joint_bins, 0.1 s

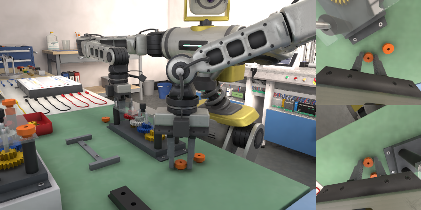R joints 88 58 -97 140 -97 86 -79, 283 -184 14, 0 0 -100, 33 94 0, 32. L joints 113 44 -126 111 99 -66 97, 411 197 15, 0 -1 -100, -61 80 0, 29. Torso joints 305. Base. Camera 817 516 285, -70 -67 -26, -69 72 0

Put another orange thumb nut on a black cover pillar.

128 128 128 128 128 128 128 0 128 128 128 128 128 128 128 0 128 128 128 128
